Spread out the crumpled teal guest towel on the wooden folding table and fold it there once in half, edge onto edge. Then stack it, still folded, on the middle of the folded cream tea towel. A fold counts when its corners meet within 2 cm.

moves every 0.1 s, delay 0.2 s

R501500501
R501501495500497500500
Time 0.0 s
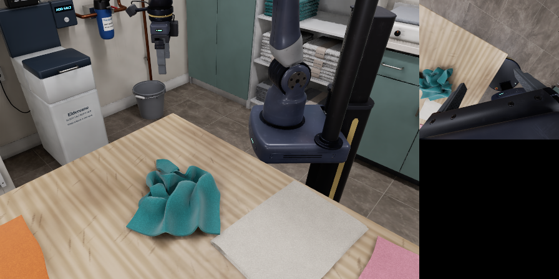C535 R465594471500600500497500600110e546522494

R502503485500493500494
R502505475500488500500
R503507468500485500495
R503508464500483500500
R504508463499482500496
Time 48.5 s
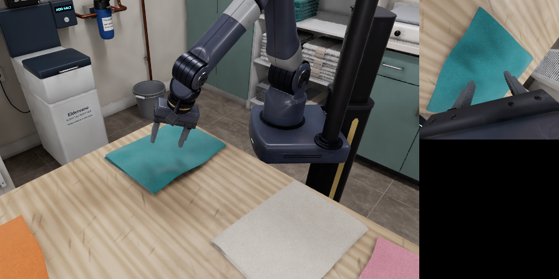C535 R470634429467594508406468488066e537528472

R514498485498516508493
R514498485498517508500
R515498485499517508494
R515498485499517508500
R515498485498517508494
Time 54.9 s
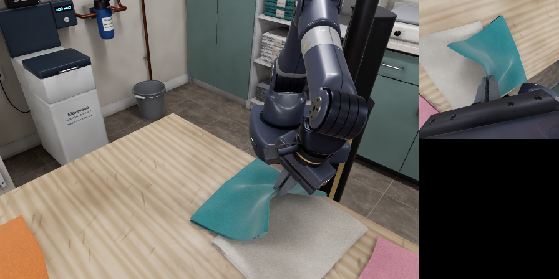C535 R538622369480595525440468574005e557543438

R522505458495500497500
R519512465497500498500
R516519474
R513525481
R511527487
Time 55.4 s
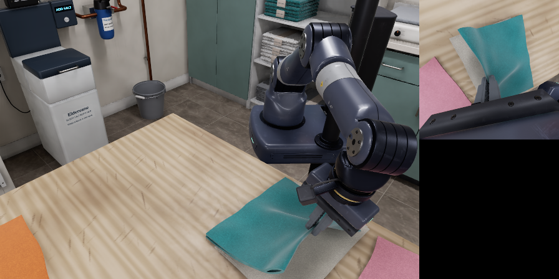C535 R549626347485597519439476576005e561561422

R508527491500500500500
R506523493
R505519495500500501500
R504515497
R502508499500500500500
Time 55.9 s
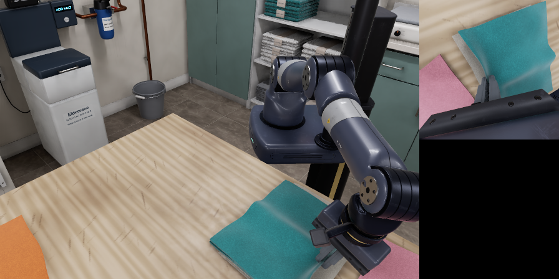C535 R554641341484597520439475575005e564576414

hold
hold
hold
R500498501500500500510
R500497501500500500523
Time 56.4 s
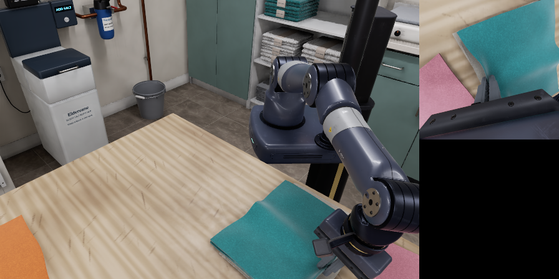C535 R555644340484597520439474575005e564580413

hold
R499497501
hold
hold
hold
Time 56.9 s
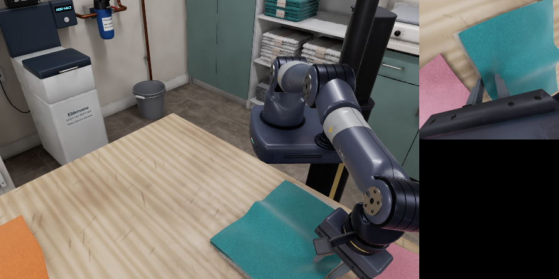C535 R555643340484597520439474575028e564580413

R504497497497500498500
R507494493494500495503
R508486493491500493500
R506479494489500491503
R504476497489500491500
R501479499491500493500
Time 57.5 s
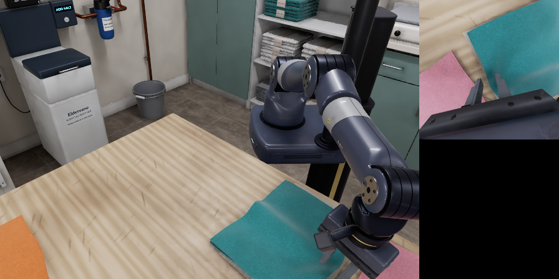C535 R558639336492599510438487577033e564575415

R500487500
hold
hold
hold
R498499505499495500500
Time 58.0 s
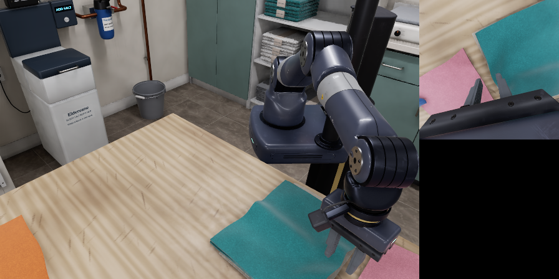C535 R559632335500600500437499578033e562565420

R495498508500490500504
R493498511500486500500
R492498513500482500500
R491498515500481500500
R491498514500482500504
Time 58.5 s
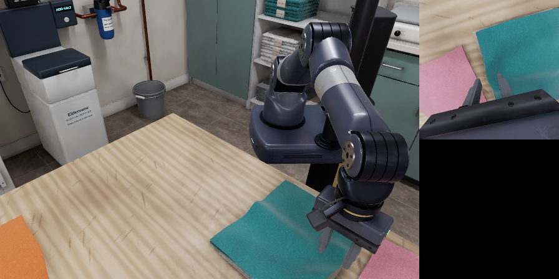C535 R556631339500600500425500566037e561561422

R491498514500482500500
R492498514500481500503
R492498514500481500500
R491498514501481500500
R491498514500482500500
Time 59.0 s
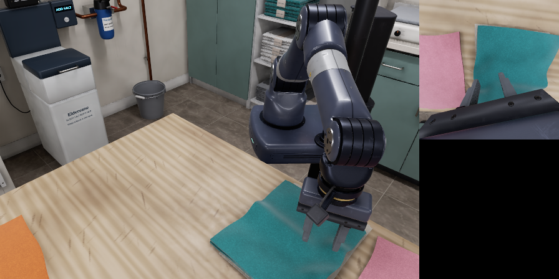C535 R552631346500600500406500535044e559553428

R491498514500482500504
R492498515500481500500
R492498514500481500500
R491498514500481500500
R491498514500481500505
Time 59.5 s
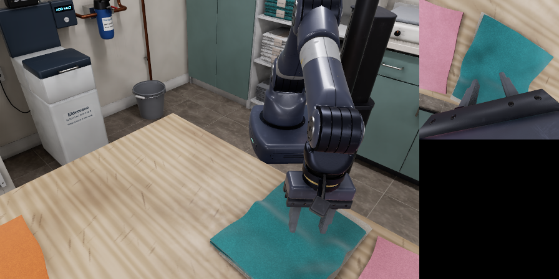C535 R547630353500600500400500500048e557547434

R492498514500482500500
R492498514501482501500
R491498514500482501500
R491498513500481500504
R492499513500481500500
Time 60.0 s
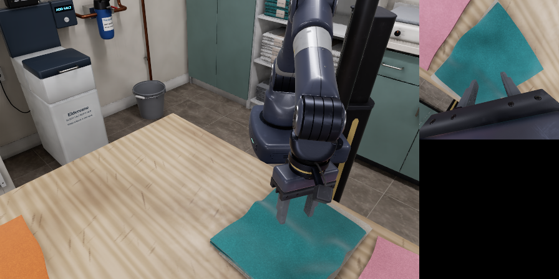C535 R542629360500600500406500465053e555542439

R493501512500482500500
R493503512500482500500
R493506511501484500500
R493513510500490500500
R493520510500497500503
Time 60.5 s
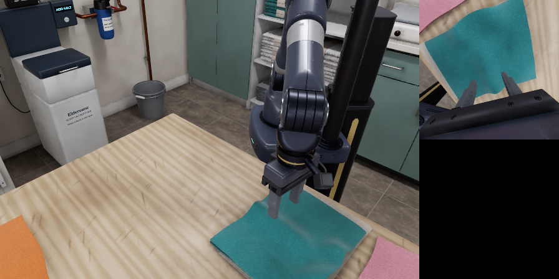C535 R538630367500600500424500435057e554539444

R493524508
R495524506
R497522505
R498516503
R498508502
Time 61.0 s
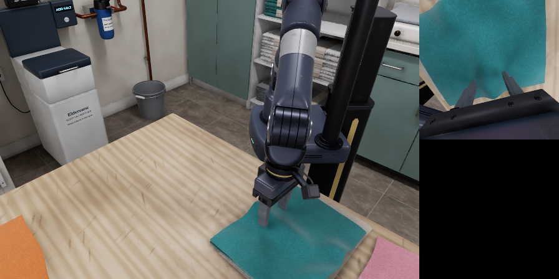C535 R535642371500600500428500431060e551540443

hold
R500499501
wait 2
R500500501
R500501501
R500502501
R500501501500500500520
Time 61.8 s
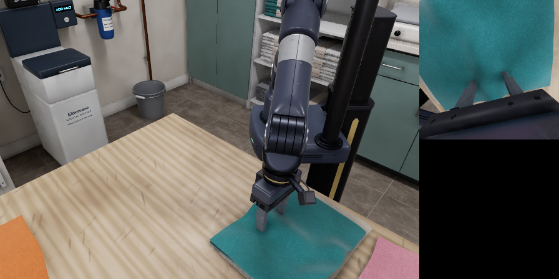C535 R534645371500600500428500431060e551541441

R500501501
R500502501
R500501501
hold
hold
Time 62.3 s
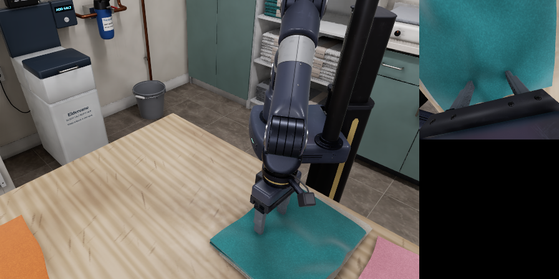C535 R534646371500600500428500431077e551542441

R500501501
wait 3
R500489502
R500476502
R500465504
R501459509
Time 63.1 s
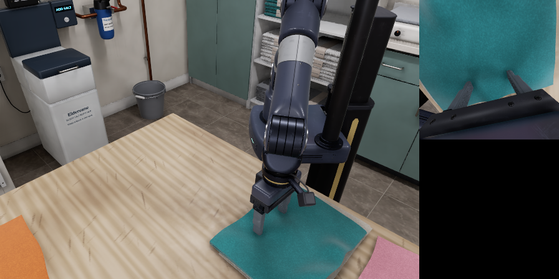C535 R534645371500600500428500431080e551541442

R501458517
R501460523
R501463526
R501463528
R502465529
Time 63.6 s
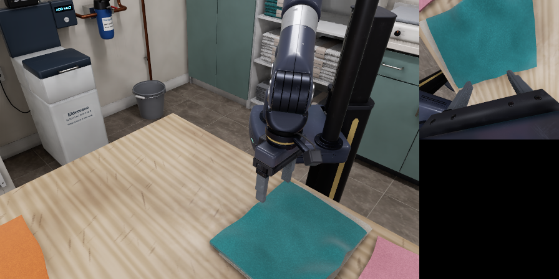C535 R534624377500600500428500431080e553532454

R502466528
R501470524
R500476519
R500487510
hold
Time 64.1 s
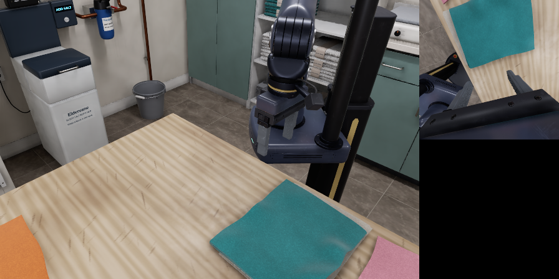C535 R535605392500600500428500431080e557524471

R500500501
hold
hold
hold
hold
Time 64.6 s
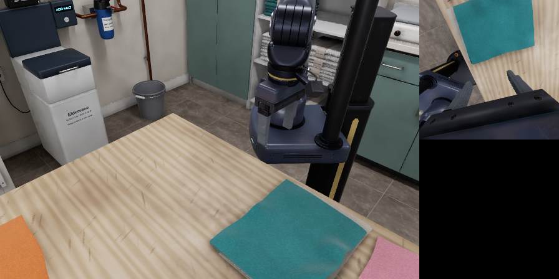C535 R535602394500600500428500431080e558523474

hold
hold
hold
hold
hold
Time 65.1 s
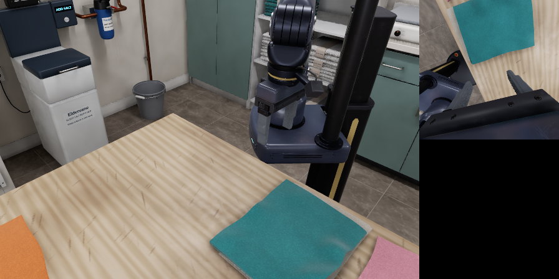C535 R535602394500600500428500431080e558523474

done
